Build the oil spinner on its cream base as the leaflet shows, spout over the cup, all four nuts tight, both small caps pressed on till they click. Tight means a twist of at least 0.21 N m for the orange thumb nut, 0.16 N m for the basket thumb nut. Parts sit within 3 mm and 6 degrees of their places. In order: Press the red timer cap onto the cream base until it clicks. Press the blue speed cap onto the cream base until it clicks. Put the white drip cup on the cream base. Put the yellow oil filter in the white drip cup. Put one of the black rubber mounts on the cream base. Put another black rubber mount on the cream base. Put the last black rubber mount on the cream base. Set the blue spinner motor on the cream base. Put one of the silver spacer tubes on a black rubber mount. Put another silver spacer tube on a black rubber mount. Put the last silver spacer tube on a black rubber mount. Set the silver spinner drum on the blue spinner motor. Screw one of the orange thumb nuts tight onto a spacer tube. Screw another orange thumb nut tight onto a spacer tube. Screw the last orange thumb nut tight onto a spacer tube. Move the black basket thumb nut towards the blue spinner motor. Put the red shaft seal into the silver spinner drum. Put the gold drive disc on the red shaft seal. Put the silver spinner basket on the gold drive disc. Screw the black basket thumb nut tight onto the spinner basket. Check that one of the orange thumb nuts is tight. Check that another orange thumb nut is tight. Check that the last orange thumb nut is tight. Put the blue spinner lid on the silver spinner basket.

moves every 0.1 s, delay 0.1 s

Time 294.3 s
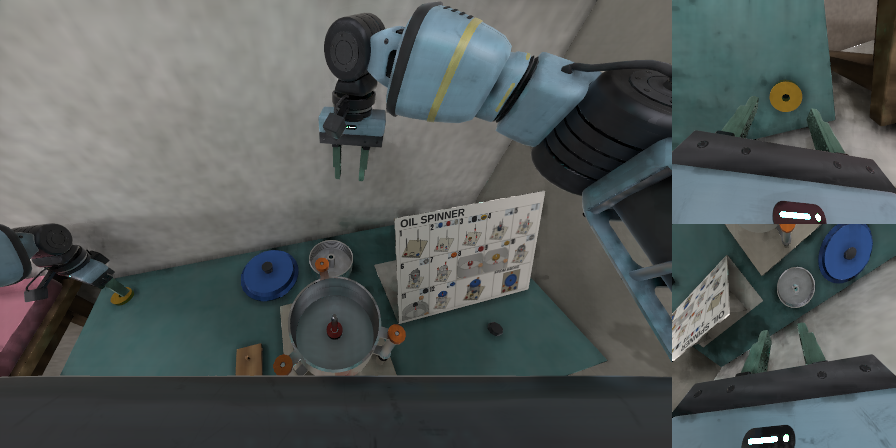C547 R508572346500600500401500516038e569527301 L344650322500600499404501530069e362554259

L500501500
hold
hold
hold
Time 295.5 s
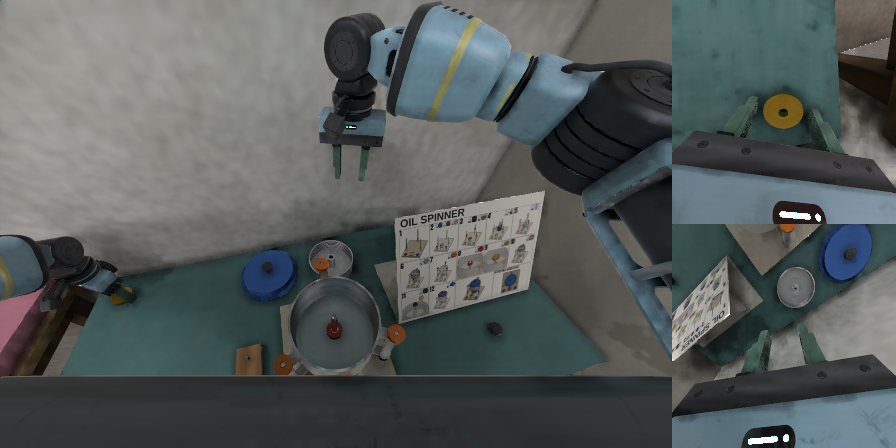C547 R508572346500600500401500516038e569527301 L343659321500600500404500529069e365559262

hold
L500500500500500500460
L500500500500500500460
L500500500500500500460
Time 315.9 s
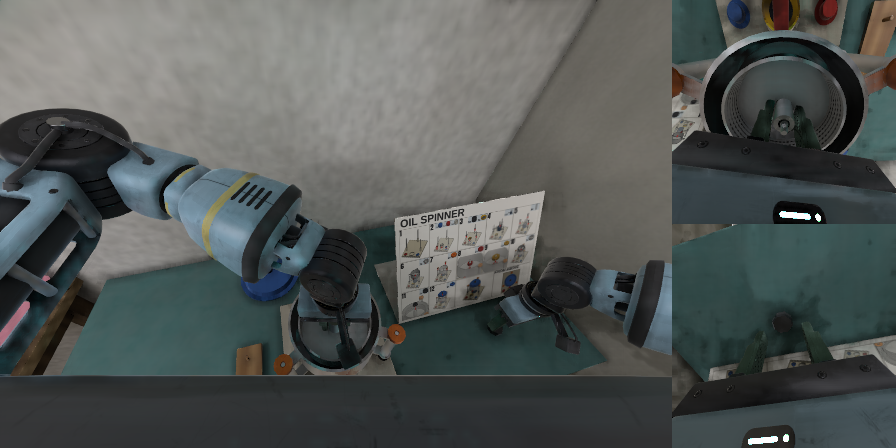C547 R605648295500600500403500477049e643554240 L499617285500600499400500503035e429537304

hold
hold
hold
R501507500500501500500
R501515501500502500500
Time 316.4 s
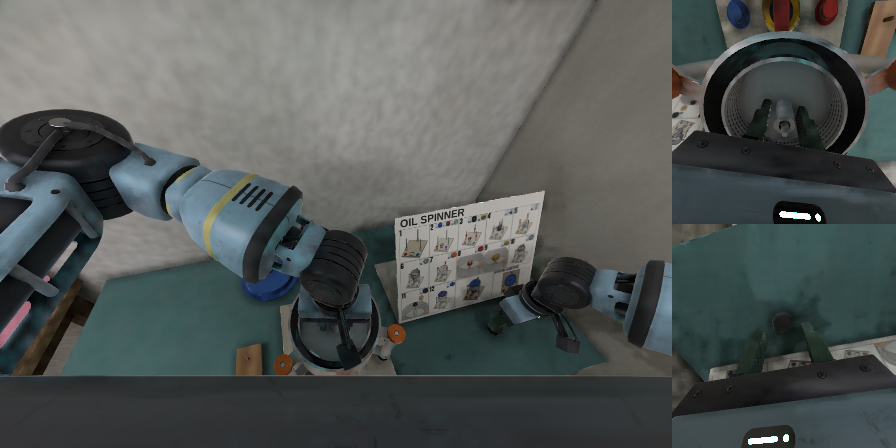C547 R605649295500600500403500477049e643554240 L499617285500600499400500503035e429537304

R501520501
R500520501500501501500
R501516500
R501510500
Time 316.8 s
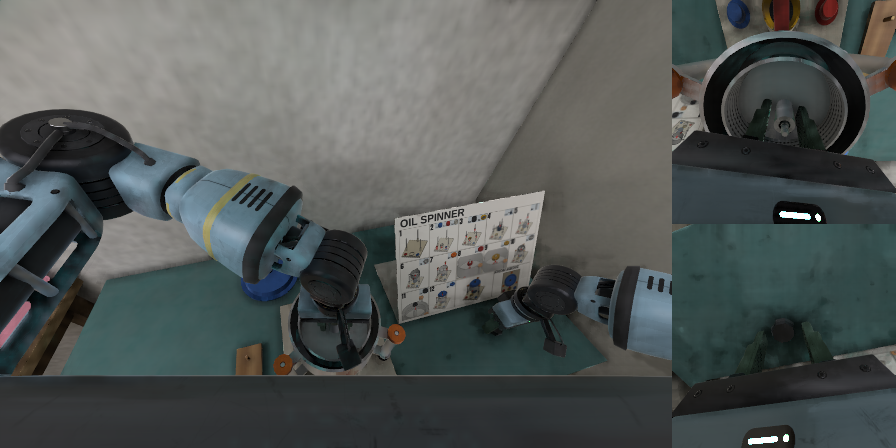C547 R605657295499600500402499480049e641557243 L499617285500600499400500503035e429537304

hold
R500501500
R500500500500500500460
R500500500500500500460
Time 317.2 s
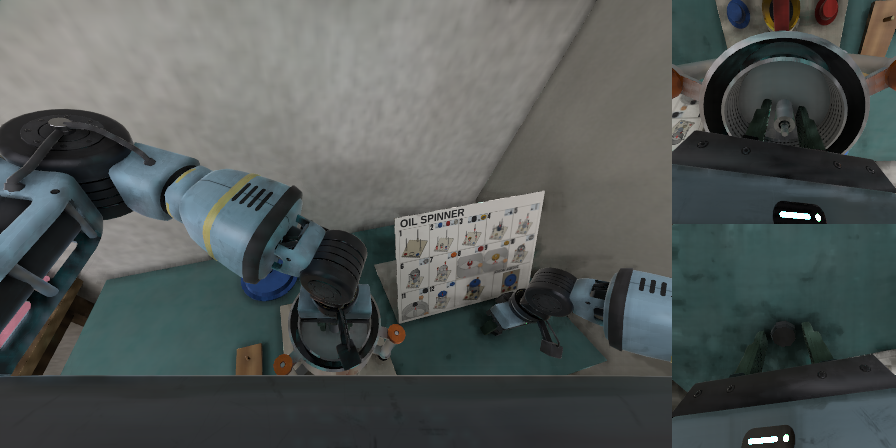C547 R605659295499600500402499480049e641558244 L499617285500600499400500503035e429537304

R500500500500500500460
R500500500500500500490
R500500500500500500490
R500500500500500500490
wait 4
R500493500500499499500 L500494500
R499483500500496499500 L500486500
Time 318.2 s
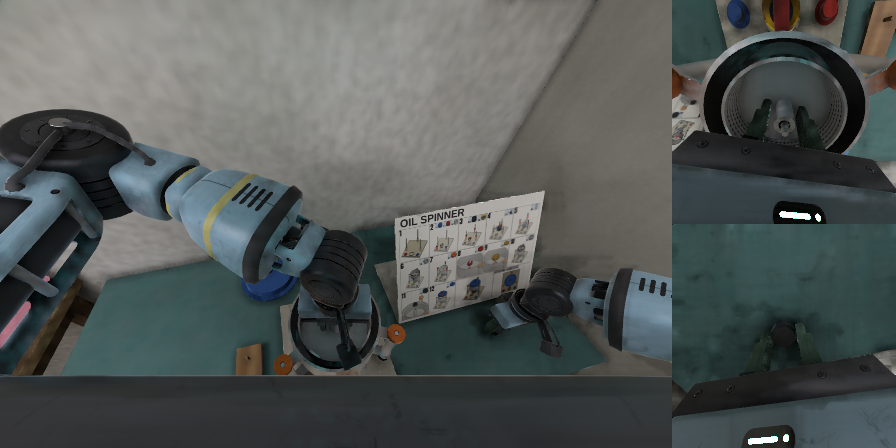C547 R605659295499600500402499480032e641558244 L499617285500600499400500503035e429537304

R496469499500485500500 L500479500
R493459498500474500500 L499474501
R488454498499470500500 L492469508
R482454498499469500500 L484467516e477479492
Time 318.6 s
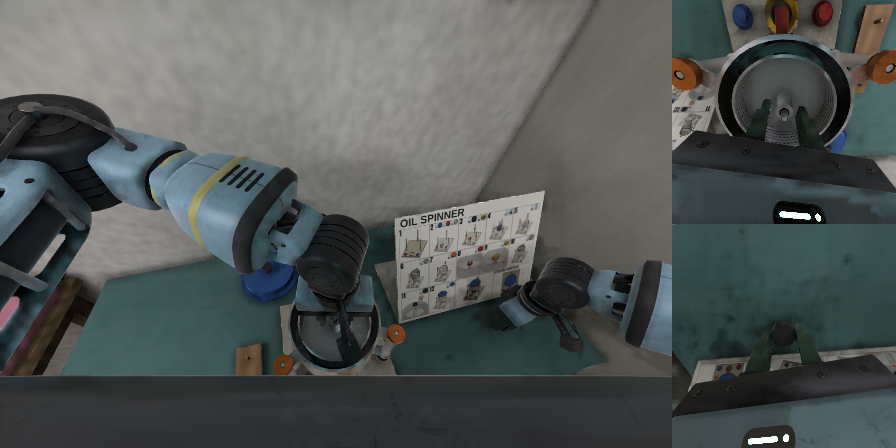C547 R604646295500600500409500459032e643554240 L499608285500600499400500503035e427533303

R474458498499469500500 L474475526
R468462498500469500500 L467485533500500500512
R464465497500469500500e496493516 L463495537
R463467497499469500500e494492522 L463501539
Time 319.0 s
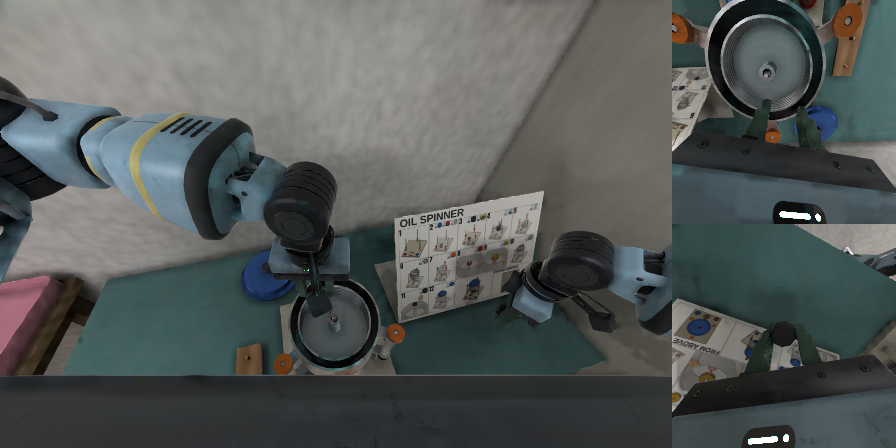C547 R593628294500600500438500421032e643550240 L489598296500600499400500503036e413527300

R461471497499469500500e491493528 L464506539500500501500
R459475497500469500500e488493532 L464509538
R458478496500469500500 L465512536
R456479495499469500500 L467515535
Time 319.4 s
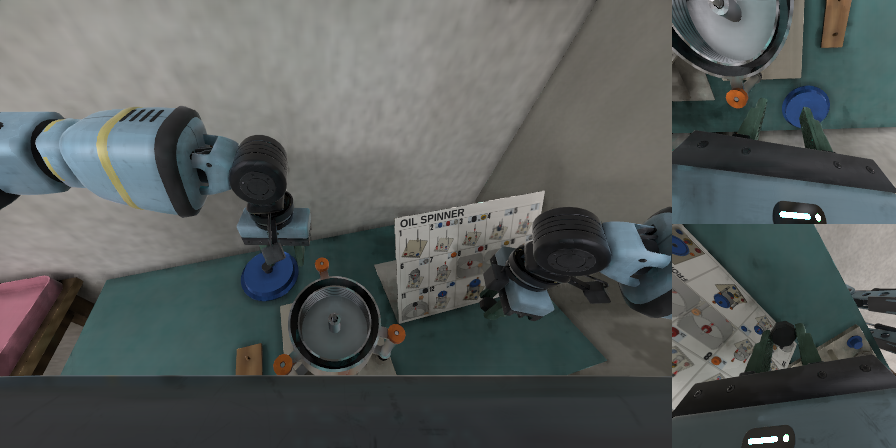C547 R576614293501600500482500402032e639547251 L473599313500600499400500503047e400530295

R454481495499469501500 L468521534
R452483495500469501500 L468527533e489513495
R451486495500469500500 L471534529e493515497
R451489496500469500500 L475539524e496519499
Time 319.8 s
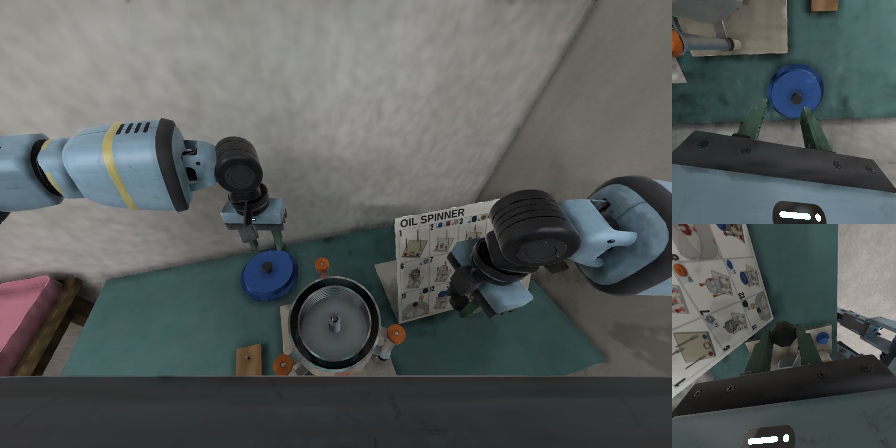C547 R556606291500600500529500404032e629544269 L459609328500600499400500503047e393536292

R452491495499469501500 L480545518e499523501
R452491495500469501500 L485545514501500500500e502523502
R451492495500469500500 L492541509e504521503
R450494494500469500500 L496535505e506518503
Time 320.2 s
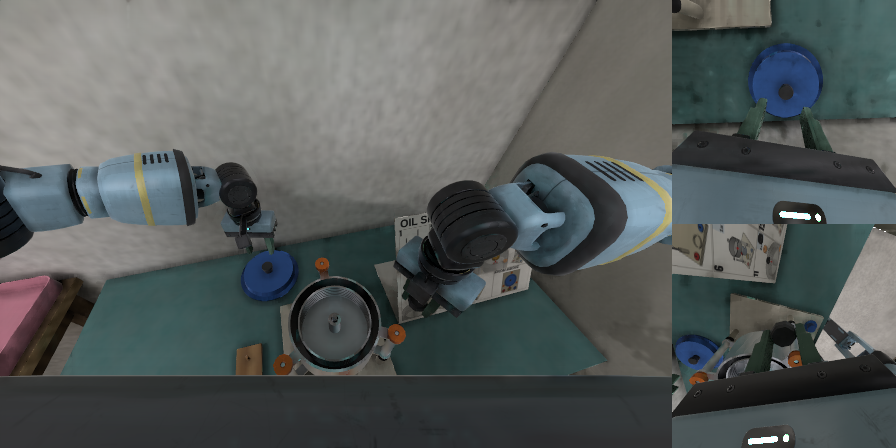C547 R534601289501600500570499429032e611540287 L450627337500600499400500503047e393546293

R450496495500470501500 L498526502
R452497497500470501500 L500516502
R455500496499472501500e453499514 L501509500
R460501495500475501500 L500502500
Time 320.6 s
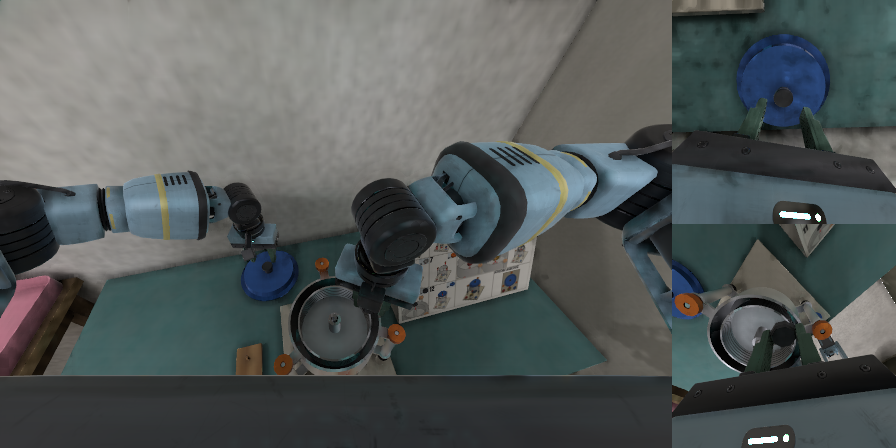C547 R512599287501600500595499469032e588539299 L449639339500600499400500503047e395552294

R473505496500483501500
R486509498500491500500
R495507500500496500500
R499504500
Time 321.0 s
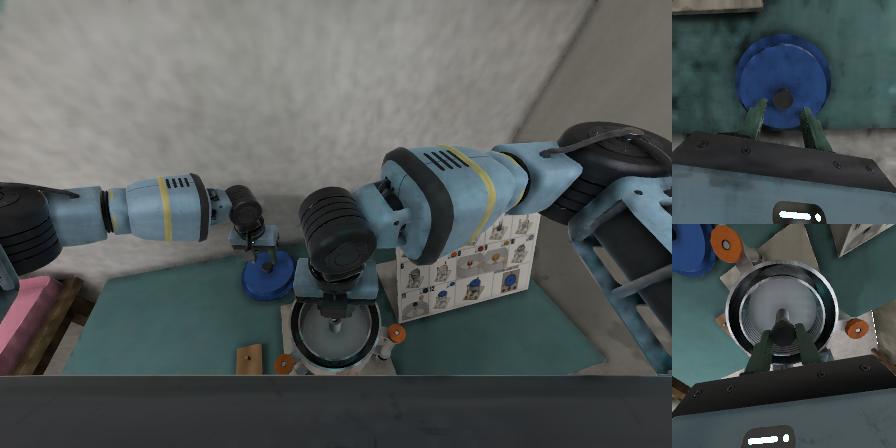C547 R500601286501600499600499496032e575540302 L449640339500600500400500503047e395553294

hold
hold
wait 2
R500501499
R500502497501500500500
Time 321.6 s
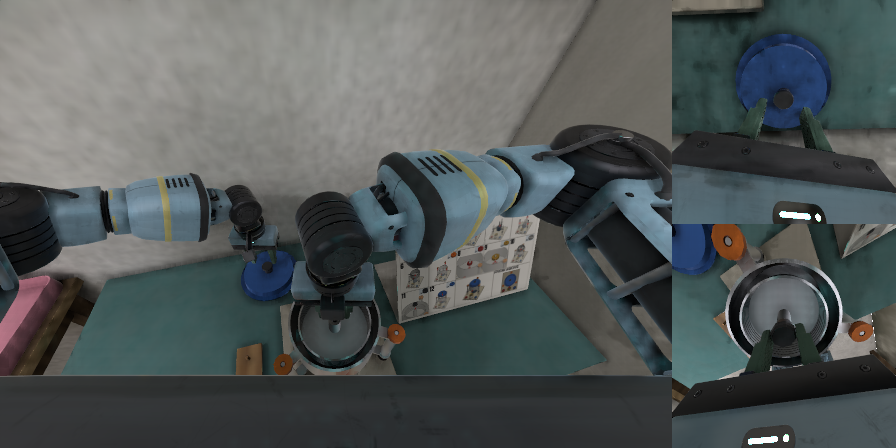C547 R499602286501600499600499497032e574541302 L448640339500600500400500503047e395553294

R500502497
R500503498
R500504499
R500504500
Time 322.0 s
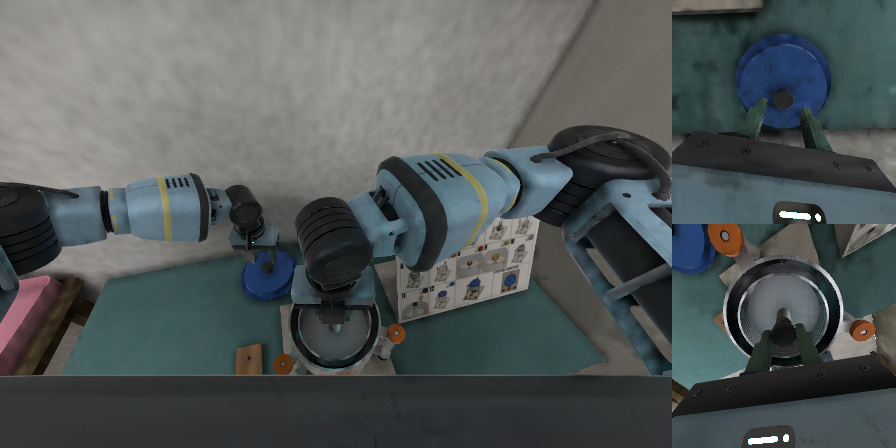C547 R499603285501600500600499497032e574542302 L448640339500600500400500503047e395553294

R500504500
R500505500
R500507500
R500500500
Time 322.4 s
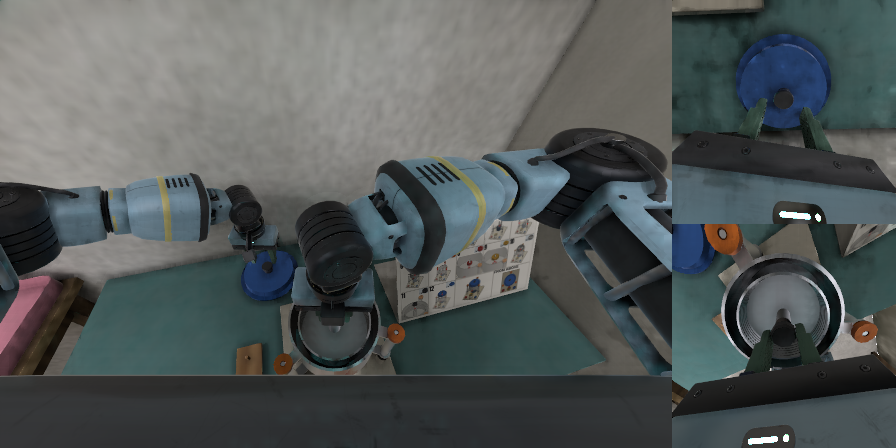C547 R499604285501600501600499497032e574542303 L448640339500600500400500503047e395553294

hold
hold
hold
hold
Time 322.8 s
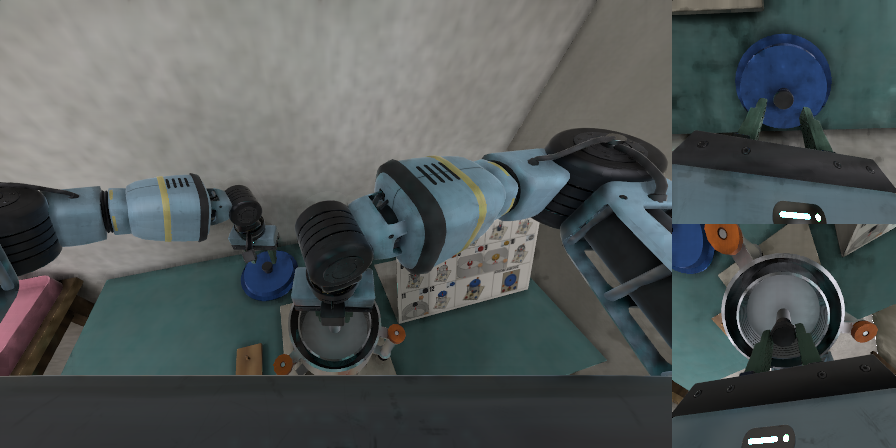C547 R499604285501600500600499497032e574542302 L449640339500600500400500503047e395553294

hold
R500500501
R500499501
hold
hold
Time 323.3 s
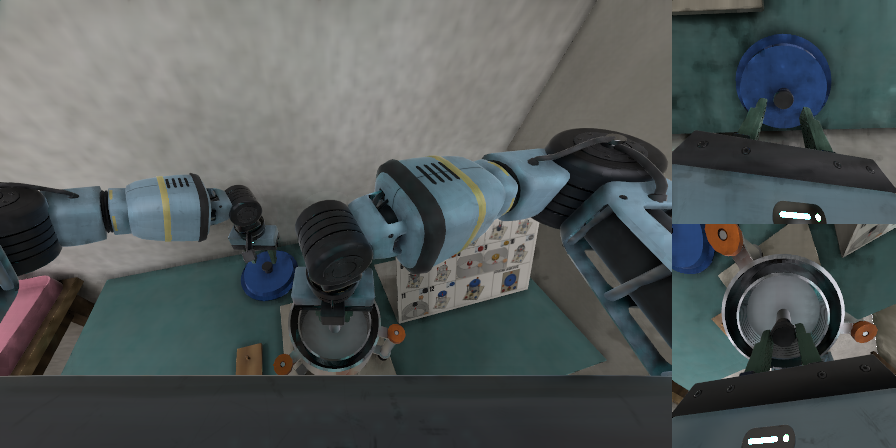C547 R499604285501600500600499497032e574542302 L448640339500600500400500503047e395553294

R500500501
R500502501
R500505500
R500506500
R500505500
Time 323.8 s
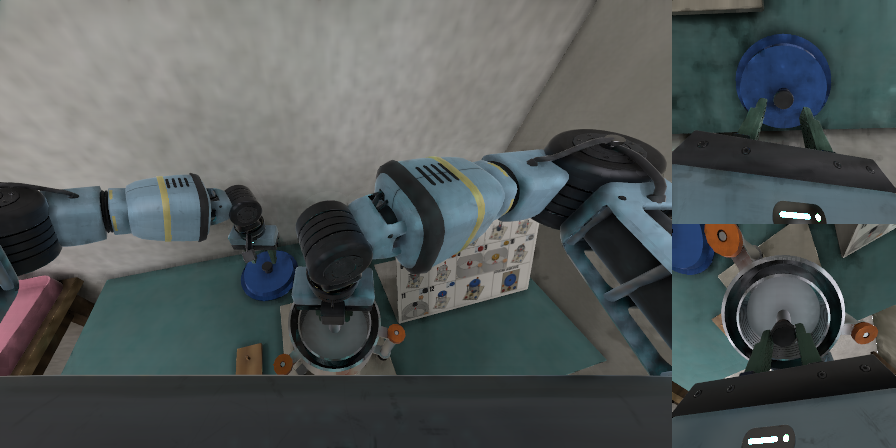C547 R499605285501600500600499497032e574543302 L448640339500600500400500503047e395553294

R500505500
R501505500
R501506499
R500500500
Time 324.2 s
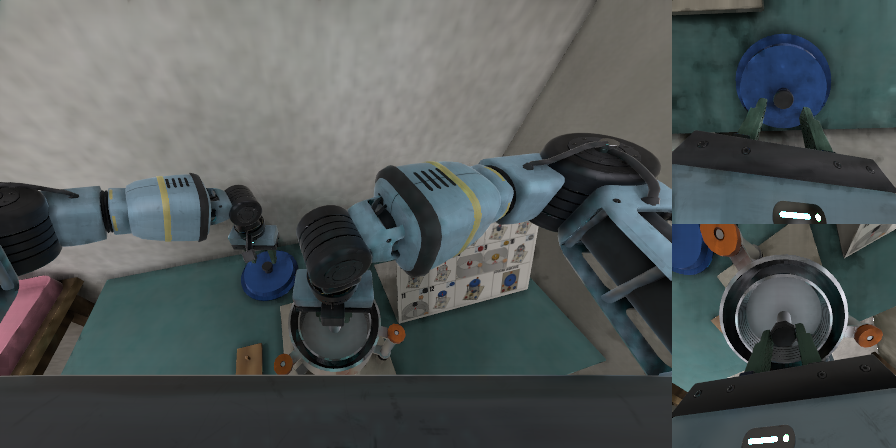C547 R499606285501600500600499497032e574544302 L448640339500600500400500503047e395553294

hold
hold
hold
hold
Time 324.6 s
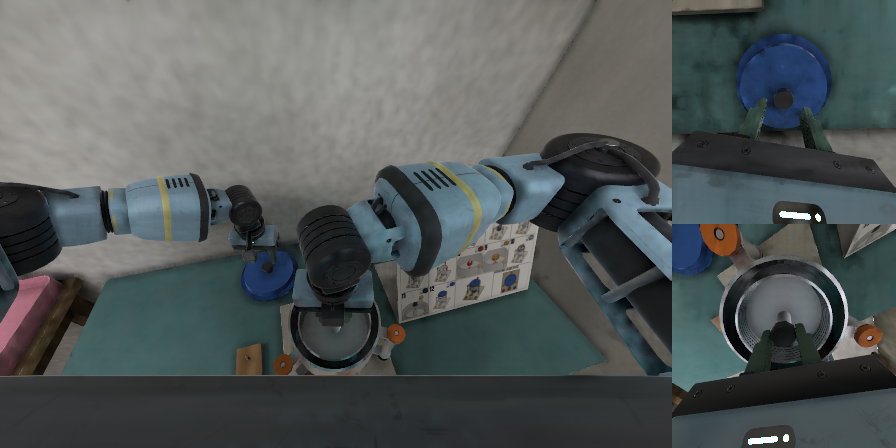C547 R499606285501600500600499497032e574544302 L448640339500600500400500503047e395553294

hold
R501500499500522500500
R501501499501545500500
R501501499501553500500
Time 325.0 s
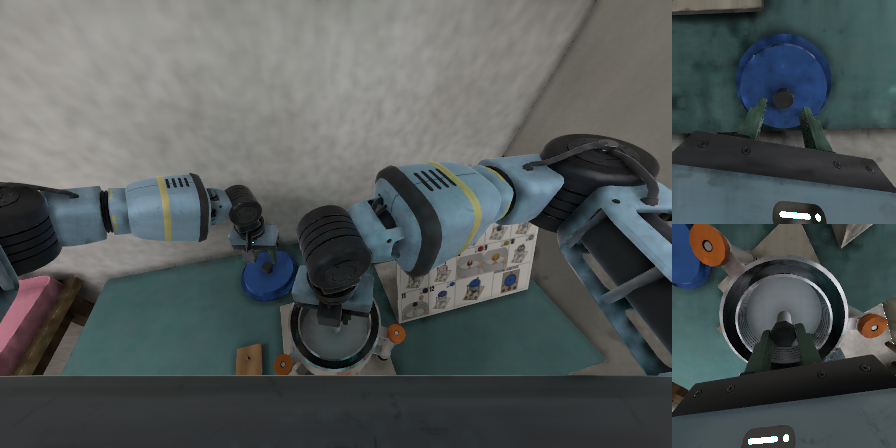C547 R499606285501600500597499474032e574544302 L449640339500600500400500503047e395553293

R501500499500554501500e501501500
R501500499500554501500
R502500499501554501500
R502500499501554501500
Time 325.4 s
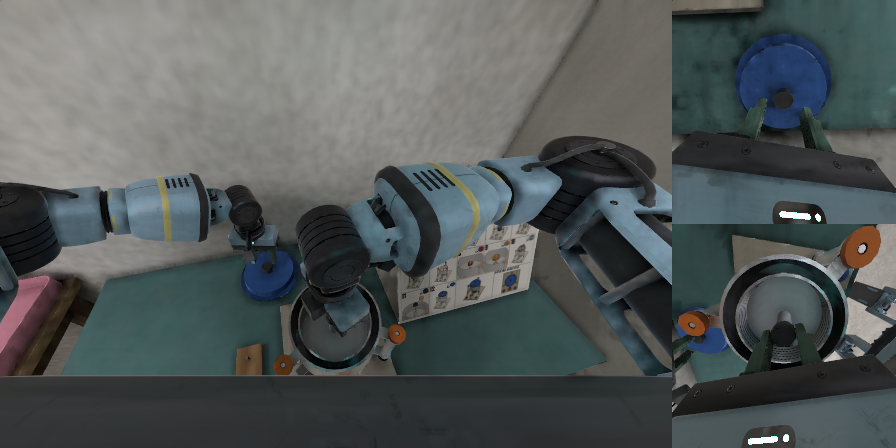C547 R499606285501600500547500412032e574544302 L449640339500600499400500503047e395553293

R502500498501554500500e502500500
R503500498501554500500
R503501497501554500500
R503501497501554500500
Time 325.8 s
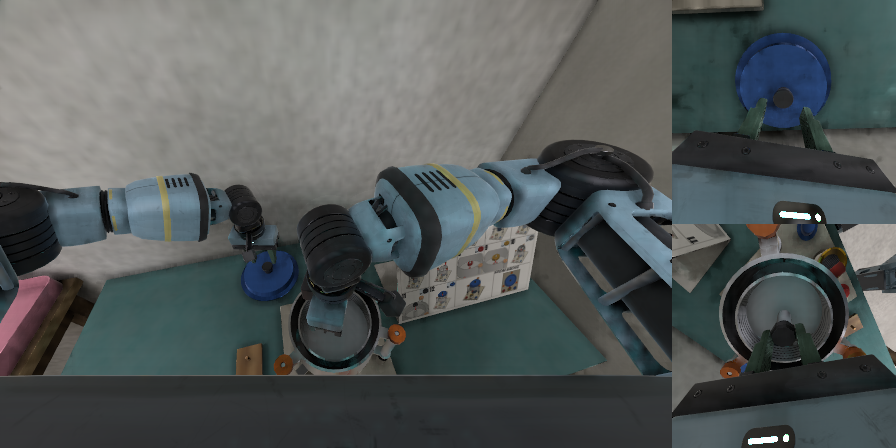C547 R499606286500600500468500405032e574546302 L449640339500600500400500503047e395553293

R503501497500554499500e499500500
R503501496500554499500
R502501496500554500500
R502501495499554500500
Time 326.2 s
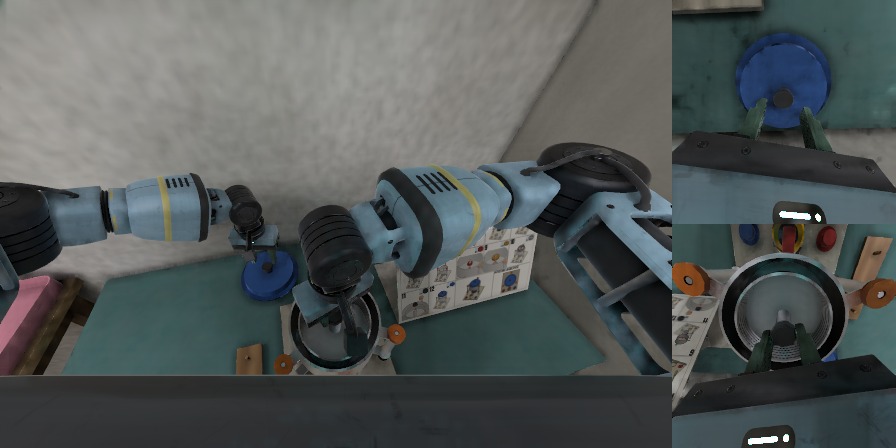C547 R499607286500600502409500459032e574546302 L449640339500600500400500503047e395553293

R502500495499554500500e500502500
R501500495499554500500e500501500
R501500495499554501500e500503500
R500500496499554501500e501504500
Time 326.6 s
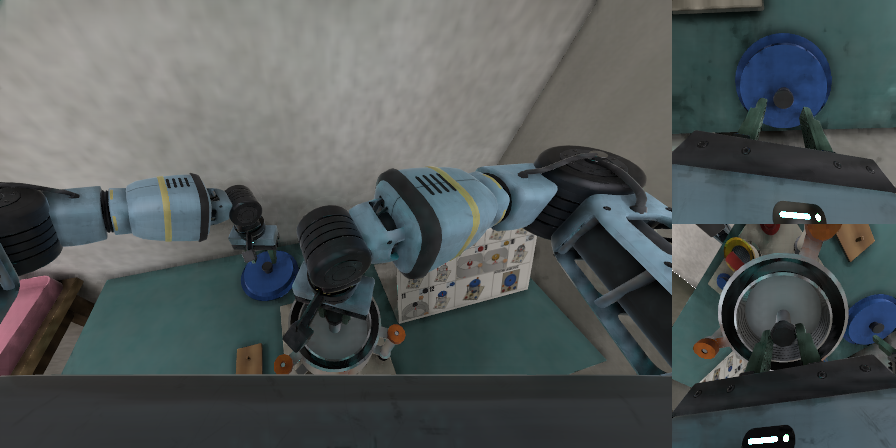C547 R499607286501600502408500539032e574547302 L448640339500600500400500503047e395553293

R500500496500546501514e501503500
R499500496500508501508e501501500
R499500497500468501500e501499500
R500500500500450500500
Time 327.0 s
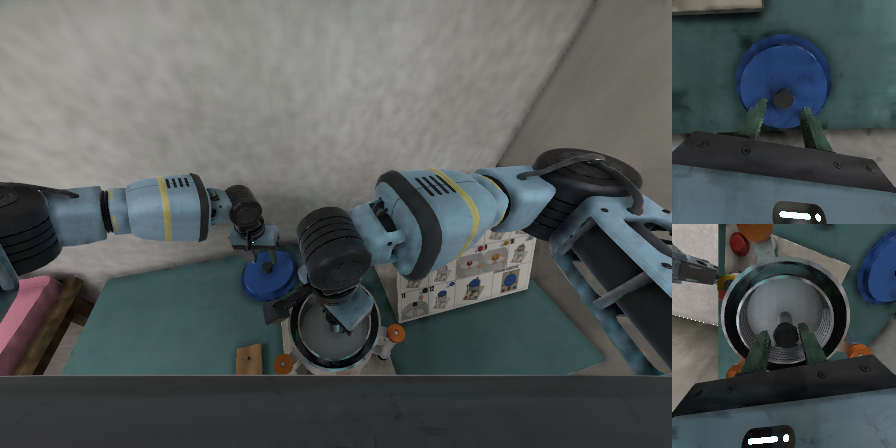C547 R499607285501600501426500567040e574548302 L448640339500600500400500503047e395553294

R500500501499446500500
R500500500499446499500
R500500500500446499500
R500500500500446500500e500495500
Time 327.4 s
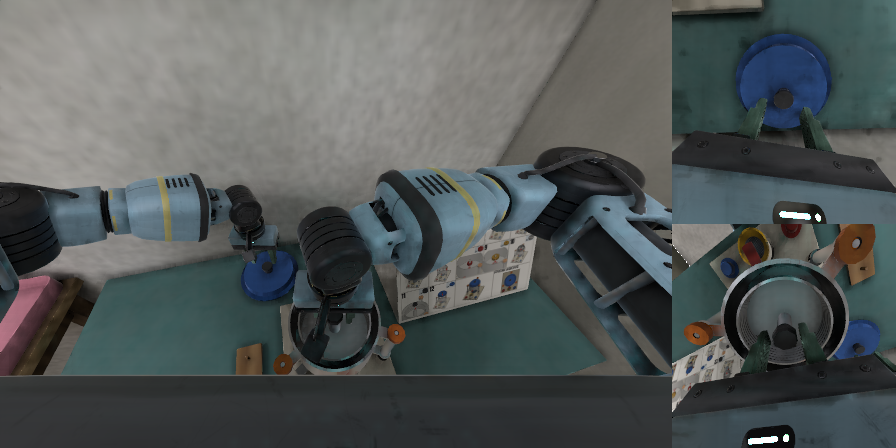C547 R499607285501600501400501492040e574548302 L448640339500600500400500503047e395553294

R500500500500446500500
R500500500500446500500
R500500500500446499500
R500500500500446499500
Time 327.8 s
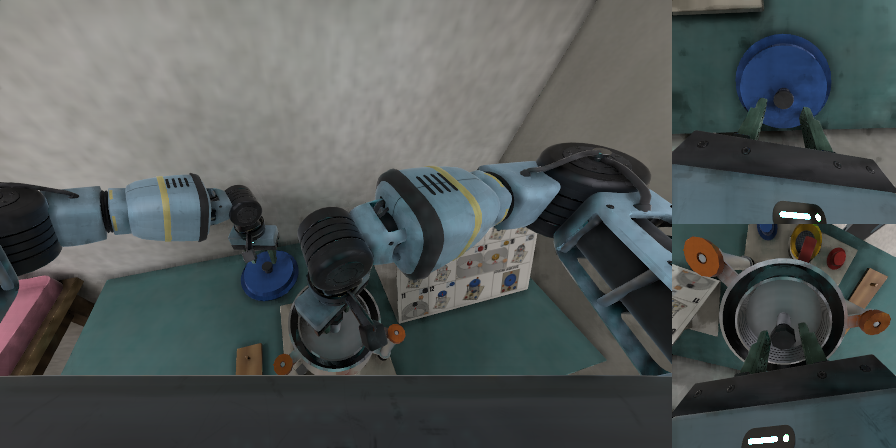C547 R499607285500600501438501422040e574546302 L448640339500600500400500503047e395553294

R500500500500446499500e500495500
R500500500499446500500
R500500500500446500500
R501501500500446499500
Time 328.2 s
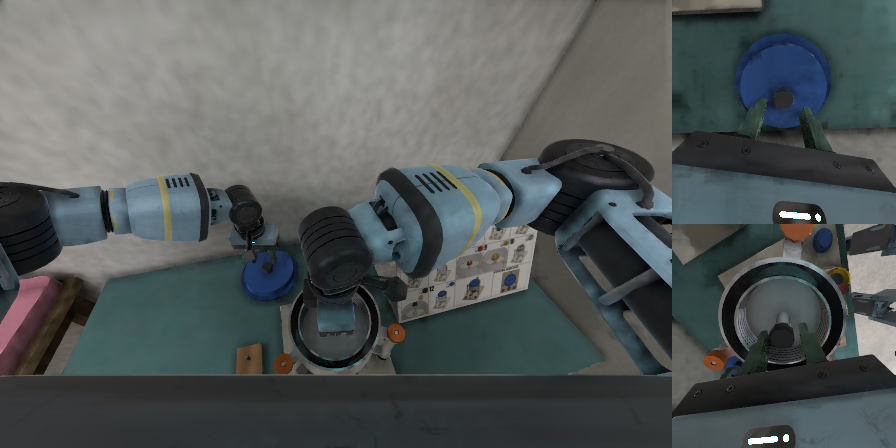C547 R499607285500600500515500401040e574545302 L448640339500600500400500503047e395553294

R500500500500446499500e499496500
R500500500500446500500
R500500501500446500500
R500500500500446499500
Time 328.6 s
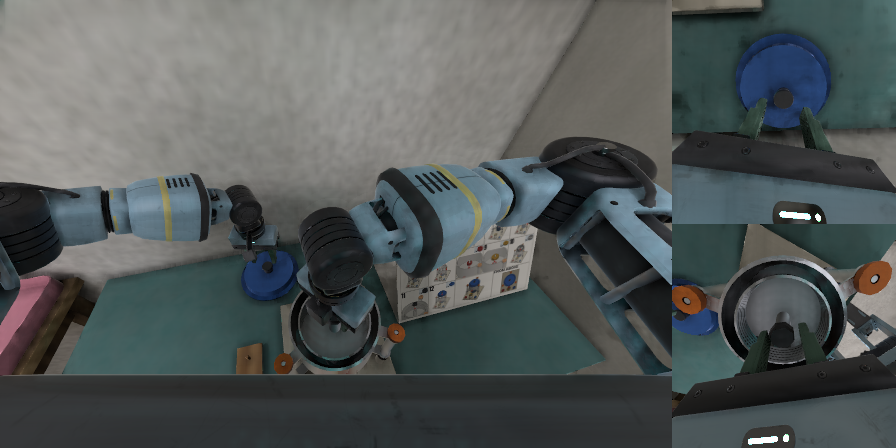C547 R500607285500600501583500444040e574545302 L448640339500600500400500503047e395553294

R500500500500446499500
R500500500500446500500e499496500
R500500500500446500500
R500500500500446499500
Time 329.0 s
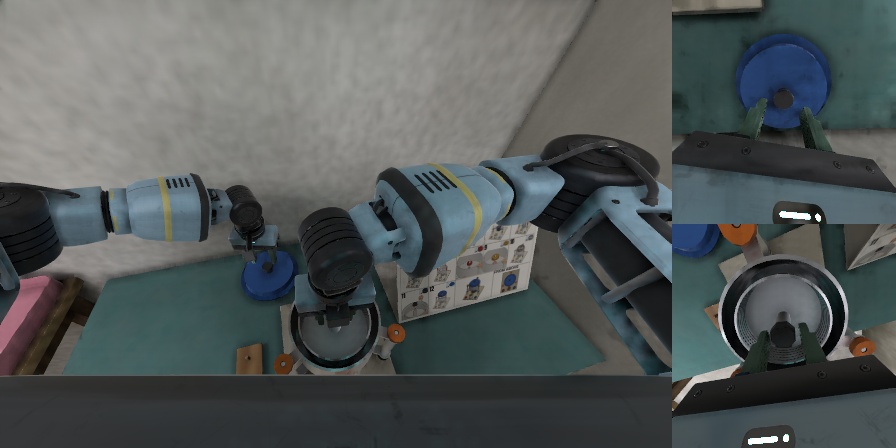C547 R499607285500600501597499523040e574544302 L449640339500600500400500503047e395553294

R500499500500446499500
R500500500499446500500
R500500500499446500500e500497500
R500500500500446500500
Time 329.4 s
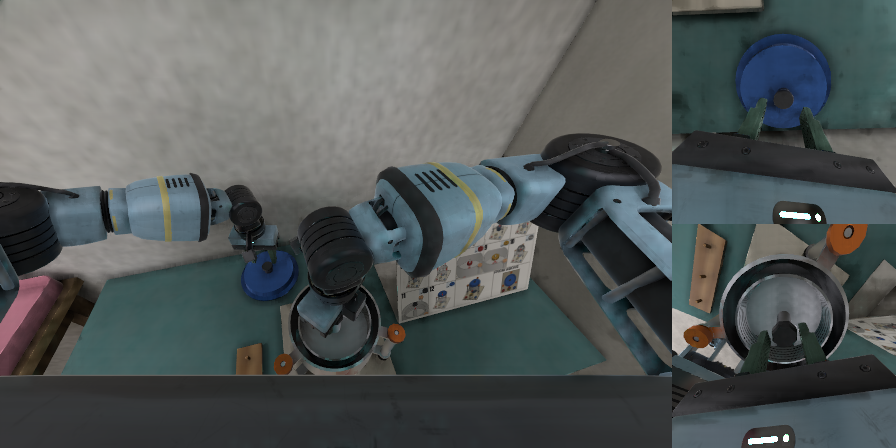C547 R499607285500600501549499587040e574544302 L449640339500600500400500503047e395553294

R499500500500454500460
R499500500500492500500
R500501499500532500500
R500501498500551500500e499500500
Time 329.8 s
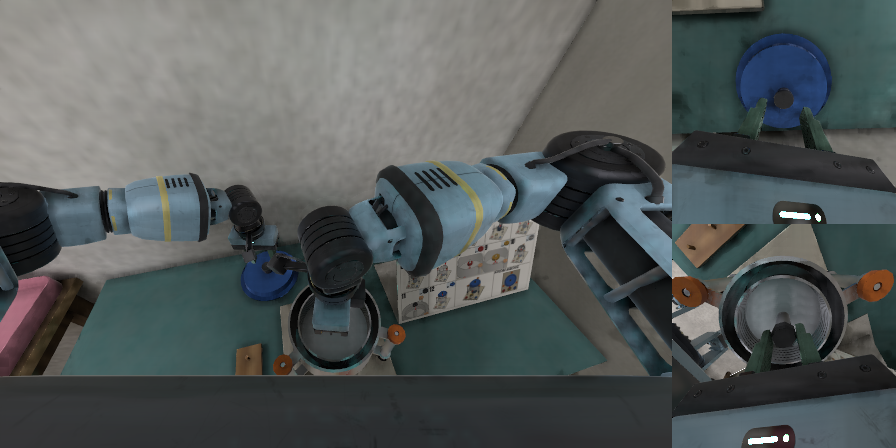C547 R499606285500600501517499599032e574543302 L448640339500600500400500503047e395553293

R500501498500555500500
R500500498500556501500
R500500498500556501500
R500500498500555501500e500500500
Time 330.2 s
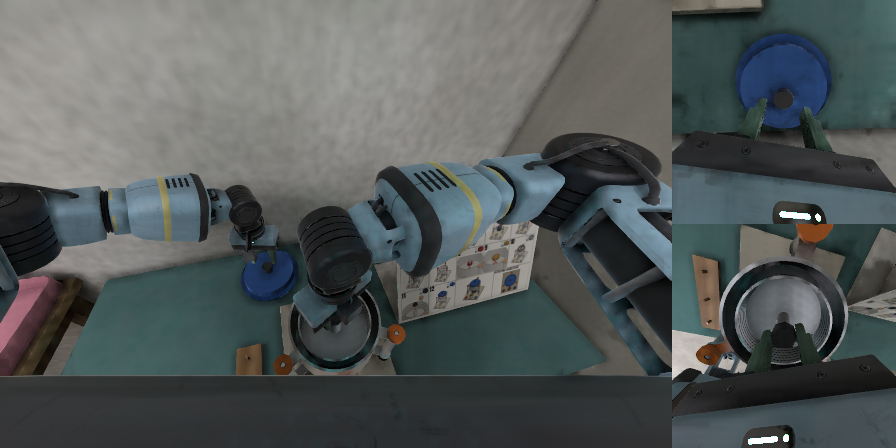C547 R499607285501600501583499556032e574543302 L448640339500600499400500503047e395553293

R500500498500555501500
R500500498500555501500
R500500498500555501500
R500500498500556501500e501500500
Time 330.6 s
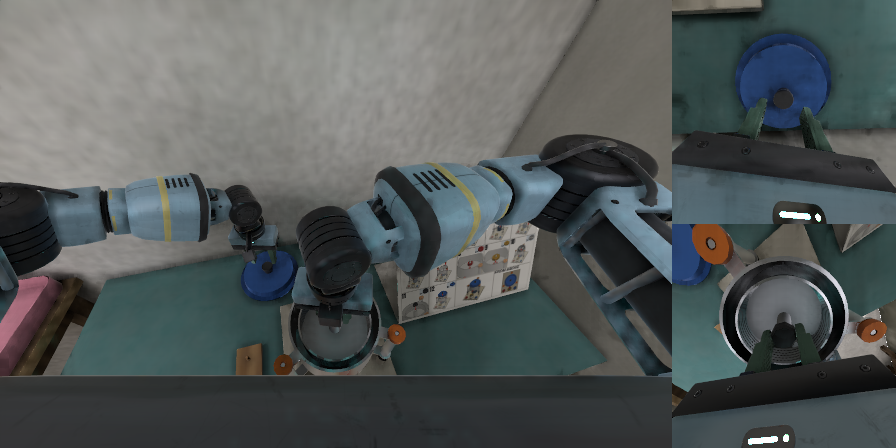C547 R499607285501600501597499478032e574544302 L449640339500600500400500503047e395553293

R501500498501556501500
R501500498501555501500
R501500498501555501500
R501500498501556501500
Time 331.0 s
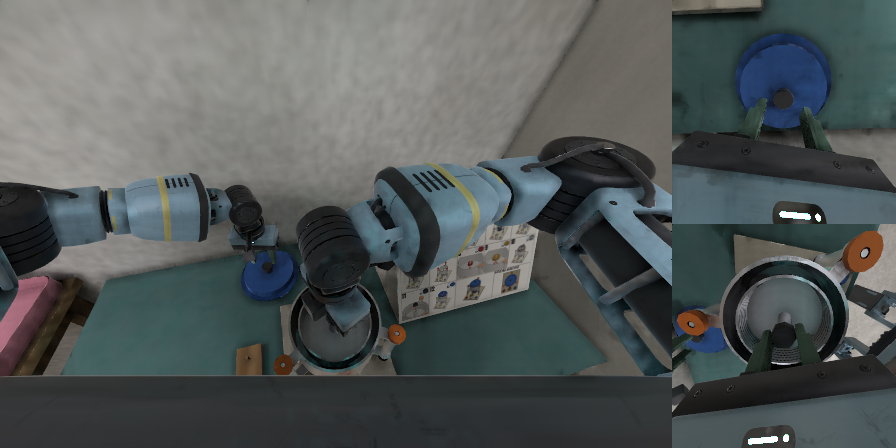C547 R499607285501600500550500413032e574545302 L449640339500600500400500503047e395553293

R501500498501555501500e503500500
R501500498501555501500
R501500497501555501500
R501500497501556500500
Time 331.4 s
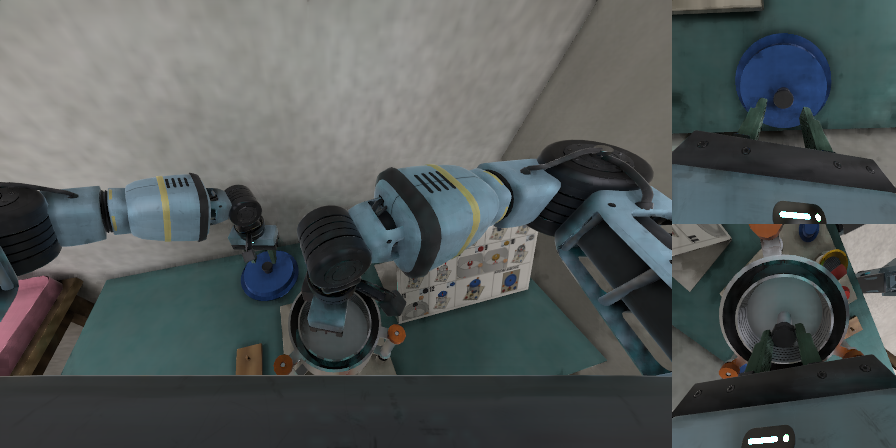C547 R499607286500600500470500405032e574546302 L448640339500600500400500503047e395553293

R501500497500555500500e499500500
R501499497500555500500
R501499497500555500500
R501500497500555500500
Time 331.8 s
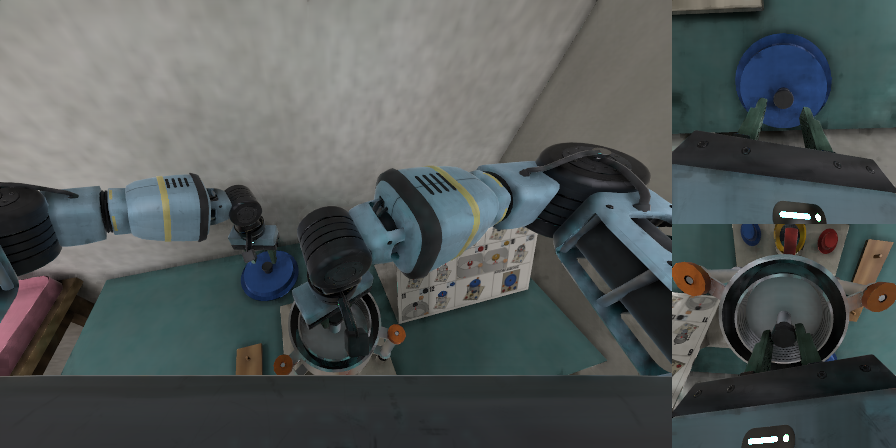C547 R499607286500600501410501457032e574546302 L449640339500600500400500503047e395553293

R501500497500555500500
R501500497500556501500e501501500
R500500497500556501500
R500500497500555501500
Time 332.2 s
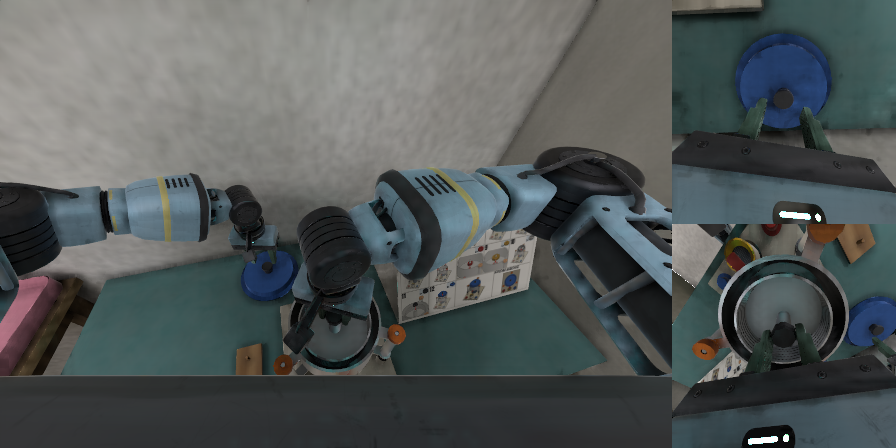C547 R499607286501600501407500537032e574548302 L449640339500600499400500503047e395553293

R500500497500551501500
R500500497500532501500
R500500497500512501500
hold
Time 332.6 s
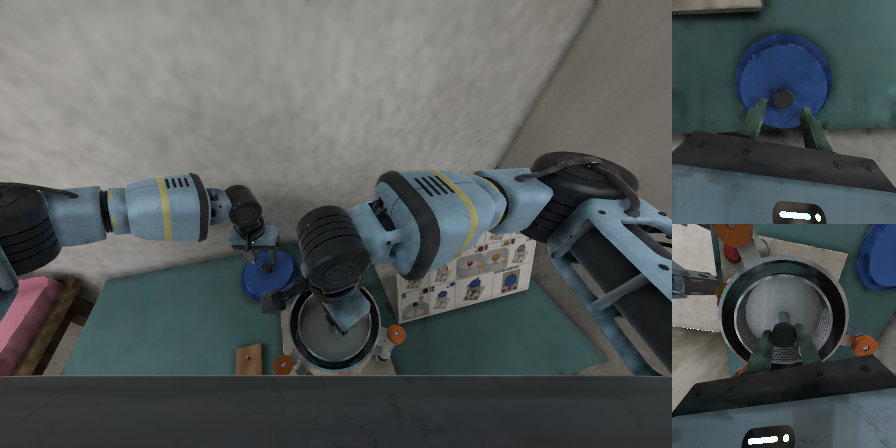C547 R499607286501600501443500582032e574549302 L448640339500600500400500503047e395553293

hold
R500500499500500500500
hold
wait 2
R500500500
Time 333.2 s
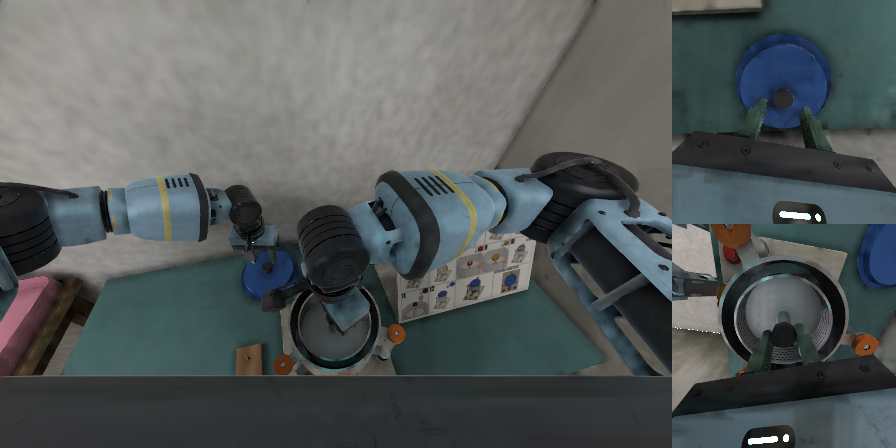C547 R499607286501600501443500582032e574549302 L448640339500600500400500503047e395553293

hold
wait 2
R500500500500497500514
R500500499500478501508
R500500497500458501500
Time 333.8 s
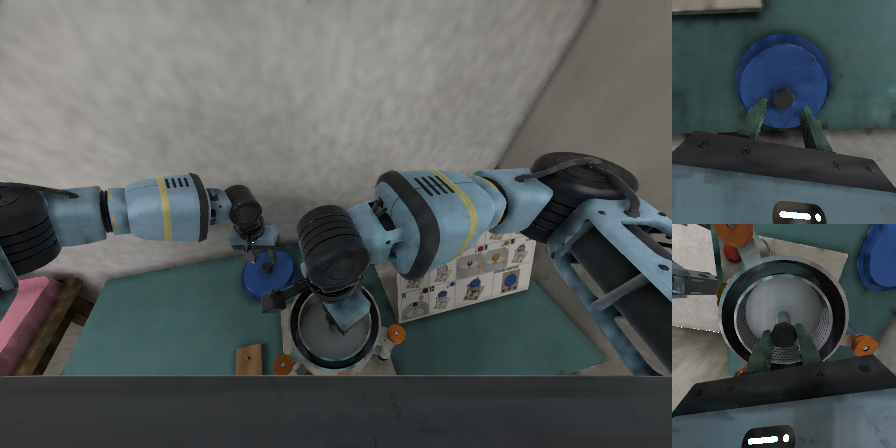C547 R499607286501600501438500579039e574549302 L448640339500600500400500503047e395553293

R500500498500448500500
R500500499500446499500e499495500
R500500500500446499500
R499500500500446500500
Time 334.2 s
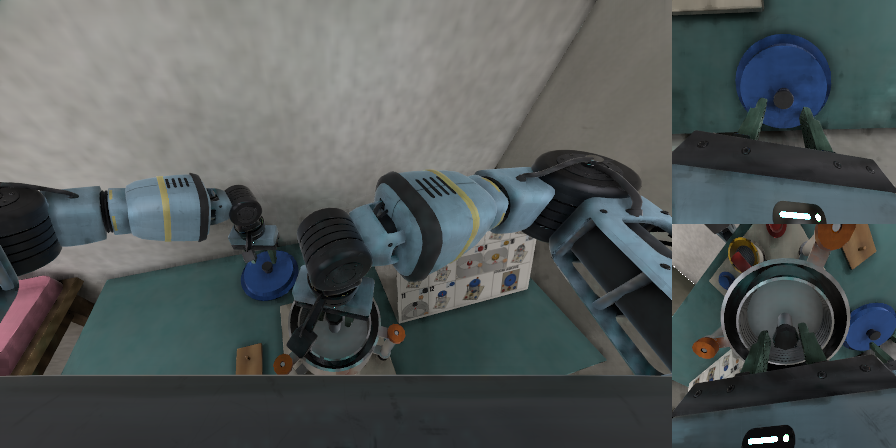C547 R499607285501600501401500513040e574549302 L448640339500600500400500503047e395553294

R499501500499447500500
R500500500500447500500e500495501
R500500501500446499500
R501500501500446499500
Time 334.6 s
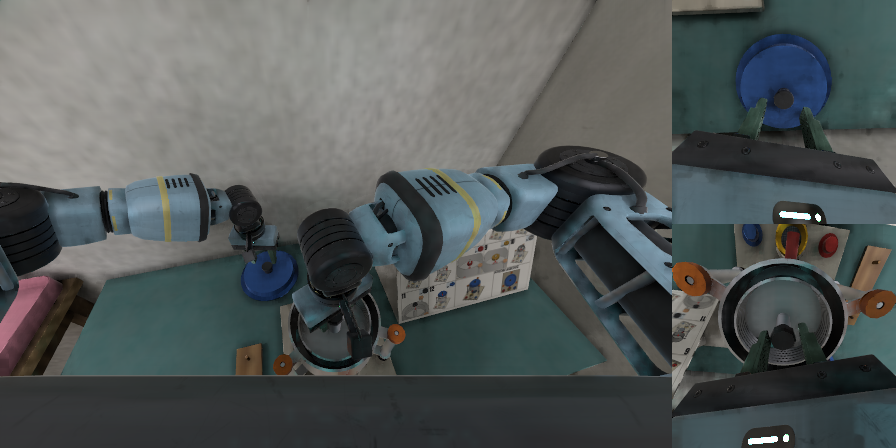C547 R499607285500600501423501437040e574547302 L448640338500600499400500503047e395552293

R500499500500446500500
R500500500500446500500
R500500500500446499500e499495500
R501500500500446499500
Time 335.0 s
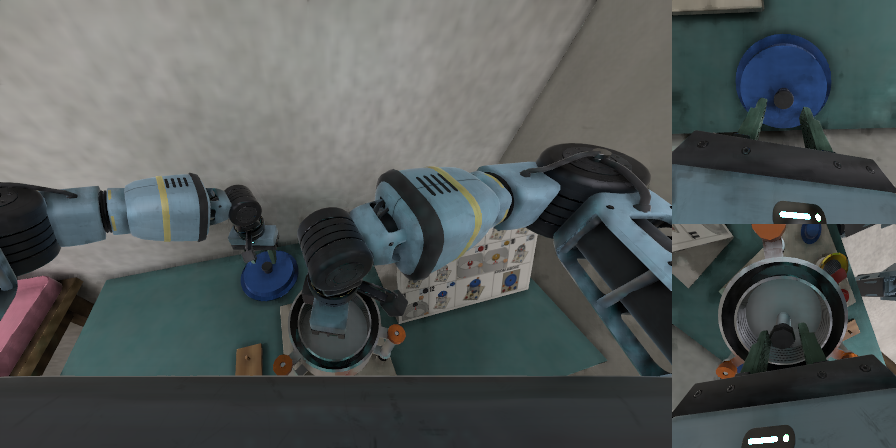C547 R499607285500600501494501400040e574547302 L448640339500600500400500503047e395553293

R500499500500446500500
R500500500500447500500
R500500500500447499500
R500500500500446499500e498495500
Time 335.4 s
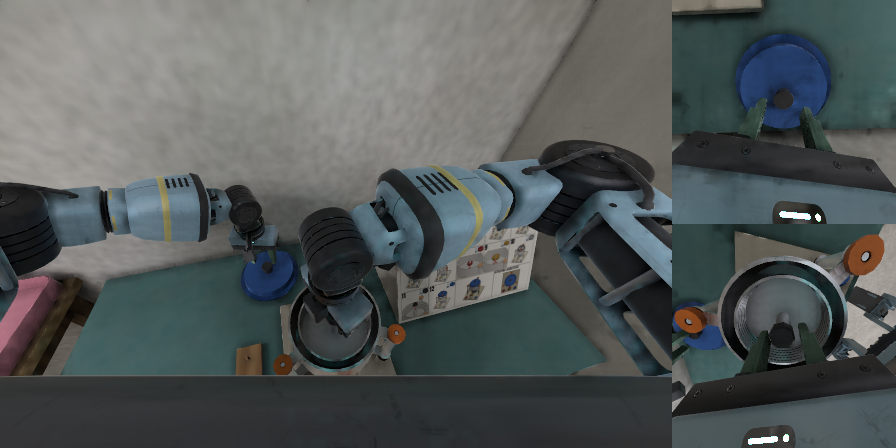C547 R499607285500600501569500427040e574546302 L448640339500600500400500503047e395553293

R500500500500446499500
R500500500500446500500
R500500500499446500500
R500500500500446500500
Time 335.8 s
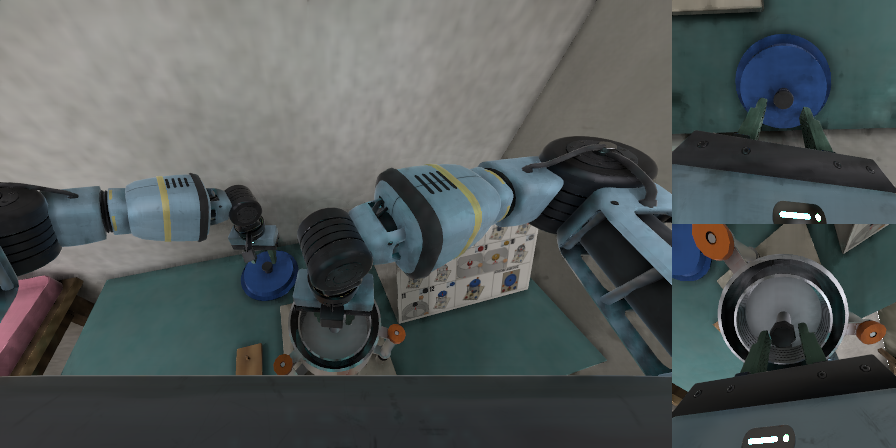C547 R499607285500600501600500501040e574544302 L448640339500600500400500503047e395553294

R500500500500446499500e499495500
R500500500500447499500
R500500500500447500500
R500501500499446500500
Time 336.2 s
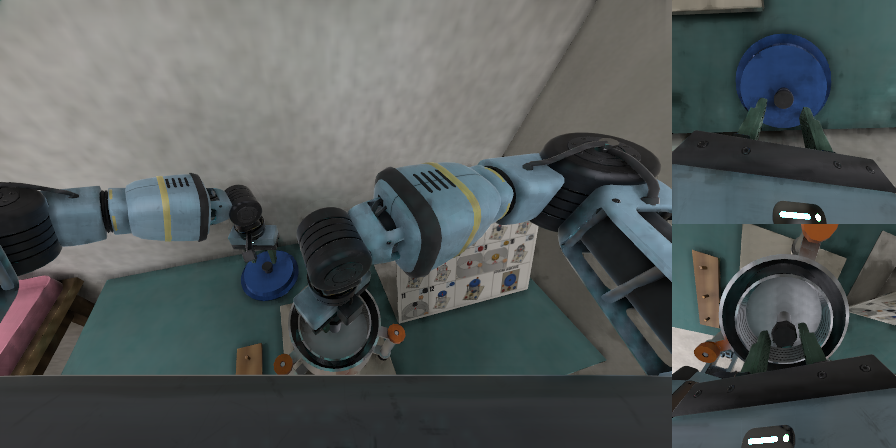C547 R499607285501600501568499574040e574543302 L448640339500600500400500503047e395553294

R500500500500446500500
R500500500500454500460e499496500
R500500500500492500500
R499500498499532500500
